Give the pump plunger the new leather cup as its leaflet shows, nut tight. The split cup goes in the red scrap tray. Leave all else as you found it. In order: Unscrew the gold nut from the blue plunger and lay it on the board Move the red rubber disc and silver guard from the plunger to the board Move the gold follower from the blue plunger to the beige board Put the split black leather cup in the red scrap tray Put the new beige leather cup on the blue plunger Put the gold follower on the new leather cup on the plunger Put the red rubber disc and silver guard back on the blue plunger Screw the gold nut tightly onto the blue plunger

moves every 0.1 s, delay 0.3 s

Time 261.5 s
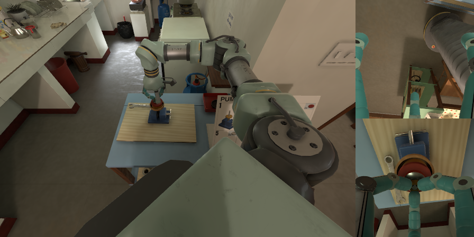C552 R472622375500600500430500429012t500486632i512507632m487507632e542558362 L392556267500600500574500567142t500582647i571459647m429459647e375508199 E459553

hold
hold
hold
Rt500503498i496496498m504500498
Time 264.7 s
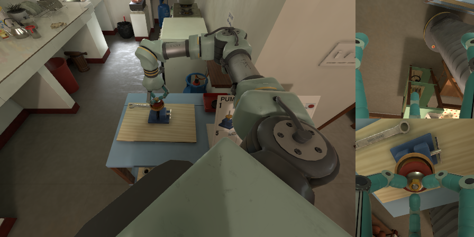C552 R472622375500600500570500429026t500479633i518510633m482511632e541551362 L392556267500600500574500567142t500582647i571459647m429459647e375508199 E459553

R501499499500422500500
R501498498500422500500
R501499498500422500500
R500498498500422501500
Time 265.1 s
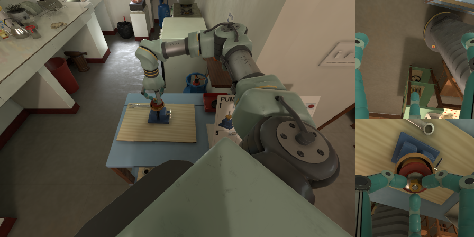C552 R472622375500600500600500501026t500479633i518510633m482511632e540548362 L392556267500600500574500567142t500582647i571459647m429459647e375508199 E459553

R501499498500422501500
R501498499500422500500
R501498499500422500500
R500499499500421500500
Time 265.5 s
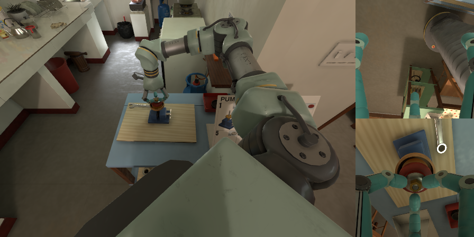C552 R472622375500600500569500572026t500479633i518510633m482511632e539545362 L392556267500600500574500567142t500582647i571459647m429459647e375508199 E459553

R500499499500422500500
R501499499500436500500
R501499499500457500500
R501498499
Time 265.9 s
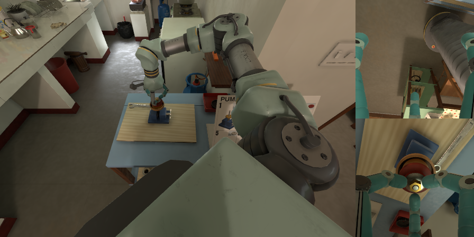C552 R472622375500600500496500600026t500479633i518510633m482511632e539542362 L392556267500600500574500567142t500582647i571459647m429459647e375508199 E459553

hold
hold
hold
Rt500501500i499500500
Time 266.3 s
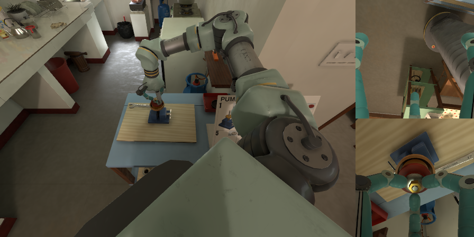C552 R472622375500600500451500587026t500479633i518510633m482511632e538540362 L392556267500600500574500567142t500582647i571459647m429459647e375508199 E459553

Rt500506500i495498500m504498501
hold
Ri496498500m504498500
Rt500504500i496497500m505497500
Rt500504500i496497500m505497500
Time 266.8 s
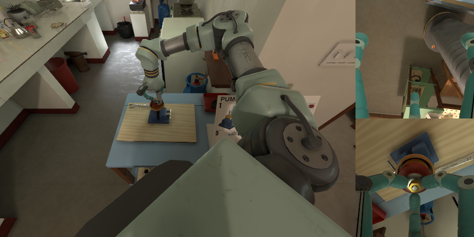C552 R472622375500600500450500587024t500480633i517510633m482510632e538540362 L392556267500600500574500567142t500582647i571459647m429459647e375508199 E459553

Rt500504500i496497500
Rt500503497i495497496m505497496
Rt500509492i487493488m514492488
Rt500513489i482490483m519489483
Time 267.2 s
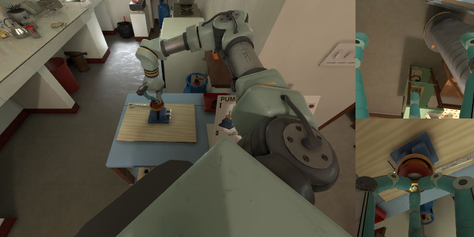C552 R472622375500600500450500587013t500486633i512507633m487508634e538540362 L392556267500600500574500567142t500582647i571459647m429459647e375508199 E459553

Rt500512491i483491486m517490485
R501499499500514500500
R501499499500535500500i482490485m518490484
R501499499500555500500i483491486m517490485e498503500
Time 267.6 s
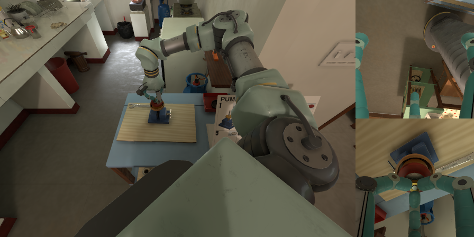C552 R472622375500600500450500587011t500487632i512507632m487507633e538540362 L392556267500600500574500567142t500582647i571459647m429459647e375508199 E459553

R501499499500568500500t500511492i484491487m516491486
R501499499500573500500t500512491i482490485m518490484
R501499499500575500500t500514489i480489482m520489481
R501499499500576500500i480488481m521488480
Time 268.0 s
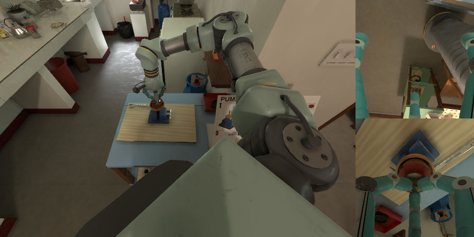C552 R472622375500600500482500598011t500487632i512507632m487507633e539541362 L392556267500600500574500567142t500582647i571459647m429459647e375508199 E459553

R501499498500576500500t500515488i479488480m522488479
R501499498500576500500
R501499498500576500500
R501499498500576500500
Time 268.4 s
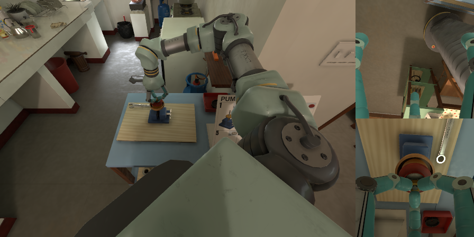C552 R472622375500600500555500583011t500487632i512507632m487507633e539542362 L392555267500600500574500567142t500582647i571459647m429459647e376508199 E459553

R501499498500576500500
R501499497500576500500
R501498497500576500500
R501498497500576500500
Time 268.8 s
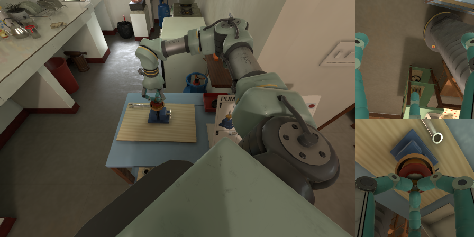C552 R472622375500600500598500521011t500487632i512507632m487507633e540545362 L392555267500600500574500567142t500582647i571459647m429459647e376508199 E459553

R501498497500576500500
R501498497500576500500
R500498497500576500500
R500498497500576500500
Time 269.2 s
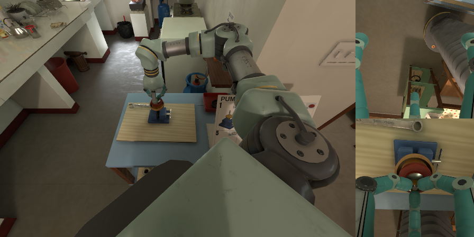C552 R472622375500600500584500446011t500487632i512507632m487507633e541548362 L392555267500600500574500567142t500582647i571459647m429459647e375508199 E459553

R500498497500576500500
R500499497500576500500
R500499497500576500500
R500499498500569500500
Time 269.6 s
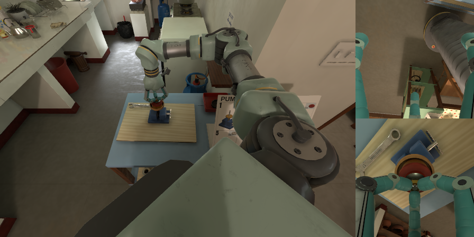C552 R473622375500600500531500405011t500487632i512507632m487507633e541551362 L392555267500600500574500567142t500582647i571459647m429459647e375508199 E459553

R500499498500558500500
R500499498500547500500
R500499498500540500500t500513490i480489482m521489481
R499499498500536500500t500514490i479489481m522488480
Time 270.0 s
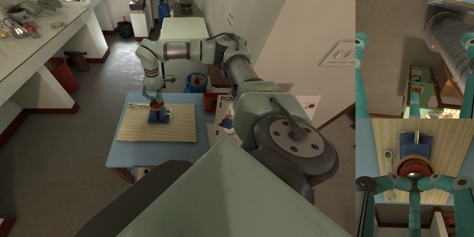C552 R472622375500600500449500414011t500487632i512507632m487507633e542555362 L392555267500600500574500567142t500582647i571459647m429459647e375508199 E459553

R499498498500535500500t500515489i478488480m523488478
R499498498500535500500
R499498498500535501500
R500499498500535501500
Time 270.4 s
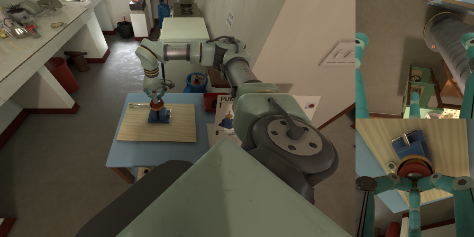C552 R472622375500600500418500443011t500487632i512507632m487507633e542558362 L392555267500600500574500567142t500582647i571459647m429459647e375508199 E459553

R500499498500535501500
R500499498500531500500
R500499499500525500500
R500498499500492500500
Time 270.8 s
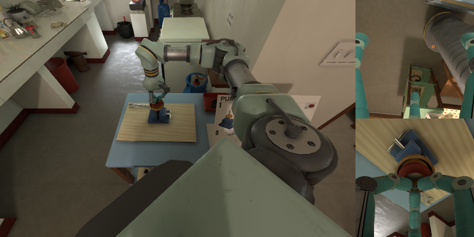C552 R472622375500600500403500476011t500487632i512506632m487507633e542560361 L392555267500600500574500567142t500582647i571459647m429459647e375508199 E459553

hold
hold
hold
R500499499
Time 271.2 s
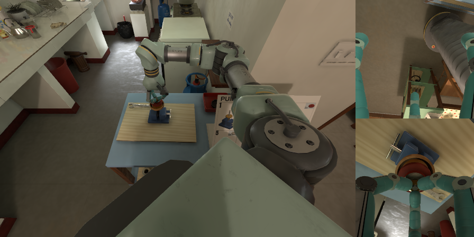C552 R472622375500600500400500492011t500487632i512506632m487507633e542561361 L392555267500600500574500567142t500582647i571459647m429459647e375508199 E459553

R500499499501501500500
R500498499500506500500
R500498499500511500500
R500498499500515500500
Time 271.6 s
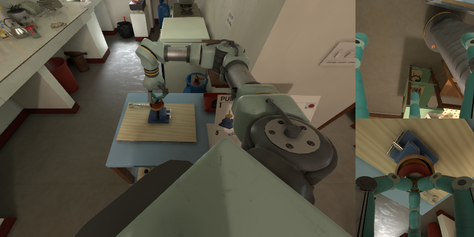C552 R472622375500600500402500482011t500487632i511507632m487507633e542560361 L392555267500600500574500567142t500582647i571459647m429459647e375508199 E459553

R500498498500516500500t500514490i479489480m522488479
R500499498500517500500
R501499498500518500500
R501499498500518500500
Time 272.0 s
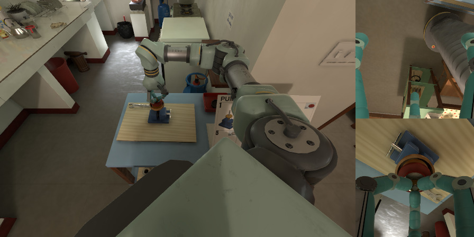C552 R472622375500600500400500493011t500487632i512506633m488508633e542561361 L392555267500600500574500567142t500582647i571459647m429459647e375508199 E459553

R500499498501518500500
R500499498501518500500
R500499498500516500500
Ri476491479m520486479
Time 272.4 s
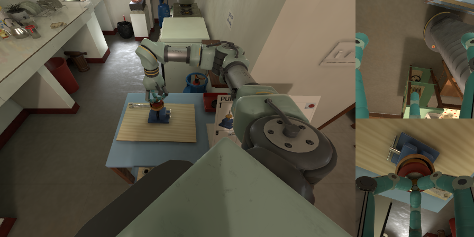C552 R472622375500600500400500510012t500487633i513506633m488509633e542562361 L392555267500600500574500567142t500582647i571459647m429459647e375508199 E459553

R500499498500507500500
hold
Rt500515489i475492479m520484479
hold
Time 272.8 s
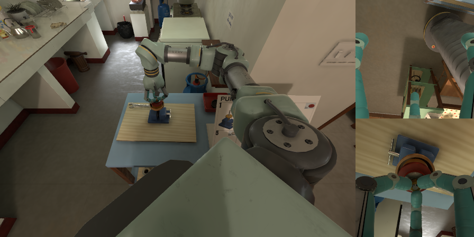C552 R472622375500600500403500524013t500486633i514505633m489510633e542563361 L392555267500600500574500567142t500582647i571459647m429459647e375508199 E459553

hold
Rt500509494i485495489m512490489
Rt500501499i498499499m501499499
Rt500499500i501501500m499501500
Rt500497500i502502500m498501500
Rt500496500i504502500m496502500
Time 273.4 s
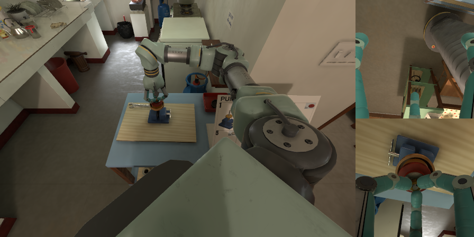C552 R472622375500600500403500525013t500486633i514505633m489510633e542563361 L392555267500600500574500567142t500582647i571459647m429459647e375508199 E459553

Rt500493500i505504500m494503500
Rm495501500
Rt500497500i502503500m497499500
Ri500502500
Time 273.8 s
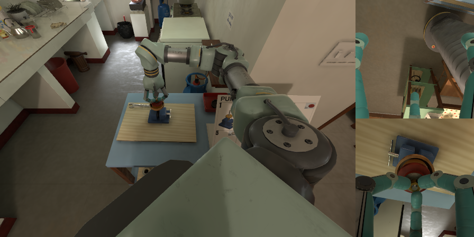C552 R472622375500600500403500526017t500484633i516506633m487511633e542563361 L392555267500600500574500567142t500582647i571459647m429459647e375508199 E459553

hold
R501499499500491500500
R501499499500473500500i500501500
R501499499500455500500
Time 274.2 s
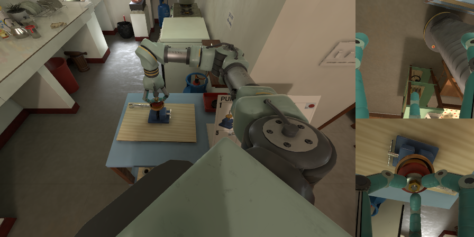C552 R472622375500600500403500526026t500479633i519509633m482511633e542563361 L392555267500600500574500567142t500582647i571459647m429459647e375508199 E459553

R501498499500443500500
R501498499500437500500
R500498499500435500500
R500499499500434500500
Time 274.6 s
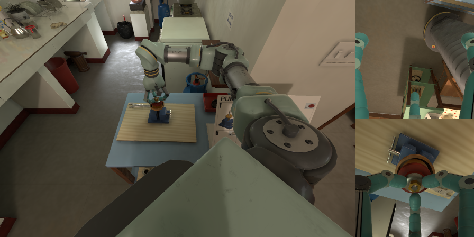C552 R472622375500600500400500507026t500479633i518510633m482511633e542562361 L392555267500600500574500567142t500582647i571459647m429459647e375508199 E459553

R500499499500434500500
R501499499500443500500
R501499499500460500500
hold
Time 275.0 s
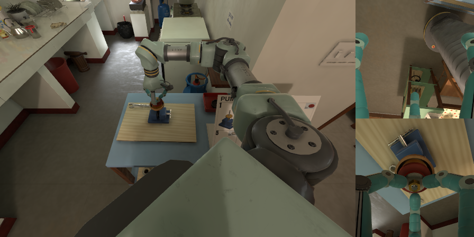C552 R472622375500600500417500445026t500479633i518511633m482511633e542558362 L392555267500600500574500567142t500582647i571459647m429459647e375508199 E459553

hold
hold
hold
hold
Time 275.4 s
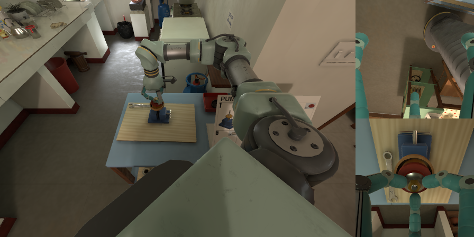C552 R472622375500600500451500413026t500479633i518511633m482511633e542556362 L392555267500600500574500567142t500582647i571459647m429459647e375508199 E459553

Rt500505500i495497500m505497500
hold
Rt500505500m505497500
Rt500504499i495497499m505497499
Rt500504499i495497499m505497499
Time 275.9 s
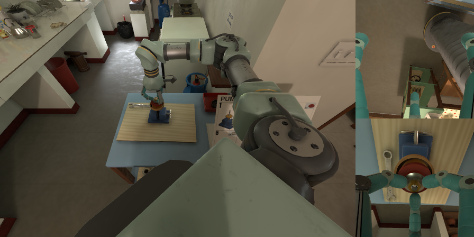C552 R472622375500600500455500411025t500480633i518510633m483511633e542556362 L392555267500600500574500567142t500582647i571459647m429459647e375508199 E459553

Rt500504500m500499500
Rt500502499i497498498m504497497
Rt500503496i494497495m507495494
R500499499500502500500t500502497i496498496m506496495
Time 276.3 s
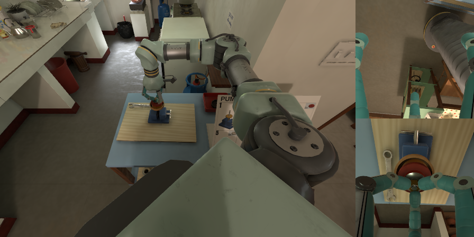C552 R472622375500600500455500411013t500485633i512507633m488508634e542556362 L392555267500600500574500567142t500582647i571459647m429459647e375508199 E459553

R501499499500508500500i496498498m505497497
R501499499500513500500i496498498m506497497
R501499499500517501500t500503498i495498497m506497496
R501499499500518500500t500504498i494498496m507496496
R501499499500519500500i493498496m507495495
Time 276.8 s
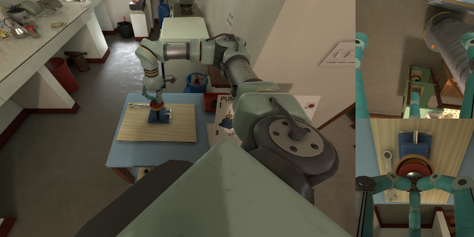C552 R472622375500600500452500412012t500485632i512506632m488507632e541556362 L392555267500600500574500567142t500582647i571459647m429459647e375508199 E459553

R501499499500519500500t500505497i491498495m508494494
R500500499500519500500t500506497i490498494m508493494
R500500499500517500500t500506496i489498493m509491493
Rt500507496i488498493m509490492
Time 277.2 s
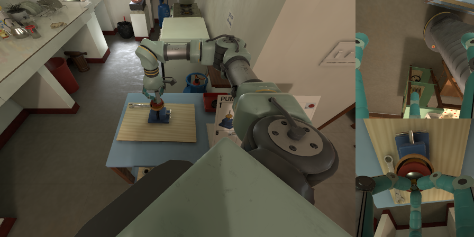C552 R472622375500600500437500423013t500485632i513505632m489509633e542557362 L392555267500600500574500567142t500582647i571459647m429459647e375508199 E459553

Ri487498491m509489491
Rt500508495i486498491m510488490
Ri485498491m510487490
Rt500509494i484498490m511487489
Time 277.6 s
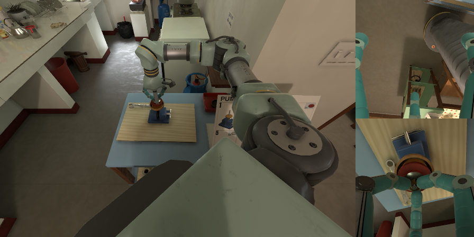C552 R472622375500600500426500433014t500485632i514504633m489510633e541558362 L392555267500600500574500567142t500582647i571459647m429459647e375508199 E459553

Rt500510494i483498489m511486489
R501499499i482498489m512485488
Rt500511493i481498488m512485487
Ri481498487m513484486
Ri480498486
Rt500512492i479497485m514483485
hold
Rt500513491i478497484m515482483
hold
Rt500510493i483494487m514488487
Rt500504498i493499497m505494497
Rt500499500i501500500m499500500
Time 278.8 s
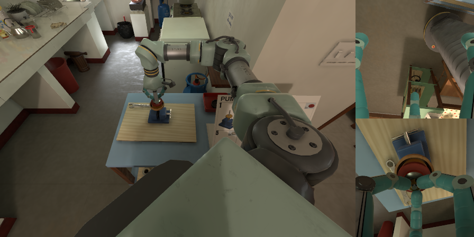C552 R472622375500600500425500434014t500485632i514504633m489510633e542558362 L392555267500600500574500567142t500582647i571459647m429459647e375508199 E459553

Rt500498500i502501500m498501500
R501499499500500500500t500496500i503502500m497502500
Rt500495500i505503500m495503500
Rt500491500i508507500m490504500
Rm491502499
Ri505505500
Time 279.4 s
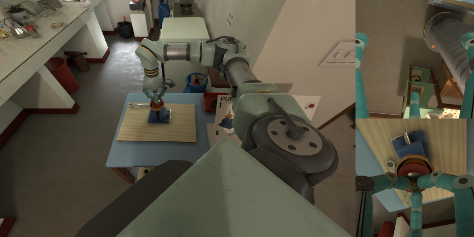C552 R472622375500600500424500434017t500483632i515505633m488511633e542558362 L392555267500600500574500567142t500582647i571459647m429459647e375508199 E459553

Ri502503500
hold
hold
R500496499m500499500
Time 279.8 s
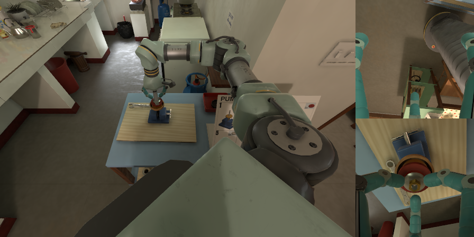C552 R472622375500600500425500434034t500475632i522511633m479514633e542558362 L392555267500600500574500567142t500582647i571459647m429459647e375508199 E459553

R500485498500501500500
R501470497
R502457490500504500500
R504449482500507500500
R505451471500513500500
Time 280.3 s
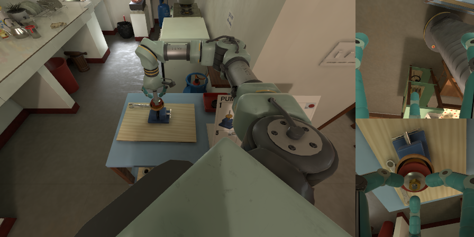C552 R472621375500600500425500434036t500474632i523513633m477513632e542557362 L392555267500600500574500567142t500582647i571459647m429459647e375508199 E459553

R507456462500519500500
R508463458500522500500
R508470460500521500500
R506479470500516500500
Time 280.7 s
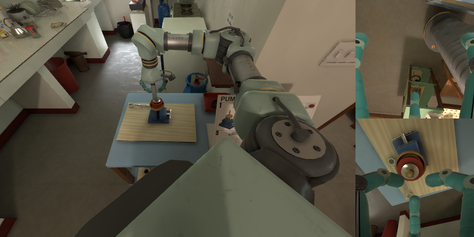C552 R473608371500600500421500439036t500474632i523513633m478513632e543551362 L392555267500600500574500567142t500582647i571459647m429459647e375508199 E459553

hold
hold
hold
hold
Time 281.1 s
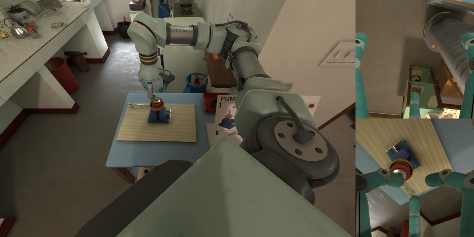C552 R475598360500600500410500457036t500474632i523513633m478513632e545548362 L392555267500600500574500567142t500582647i571459647m429459647e375508199 E459553

hold
hold
hold
hold
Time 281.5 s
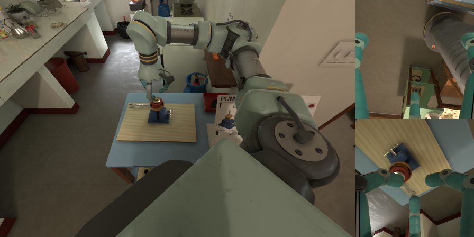C552 R475597358500600500408500460036t500474632i523513633m478513632e546547362 L392555267500600500574500567142t500582647i571459647m429459647e375508199 E459553

hold
hold
hold
hold
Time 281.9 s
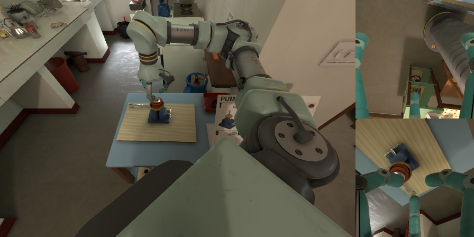C552 R475597358500600500408500460036t500474632i523513633m478513632e546547362 L392555267500600500574500567142t500582647i571459647m429459647e375508199 E459553

hold
hold
hold
hold
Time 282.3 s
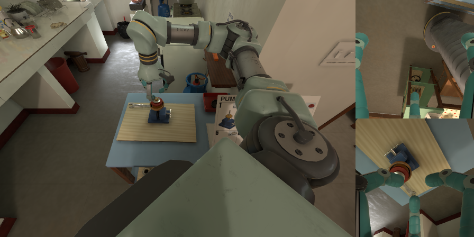C552 R475597358500600500408500460036t500474632i523513633m478513632e546547362 L392555267500600500574500567142t500582647i571459647m429459647e375508199 E459553

done
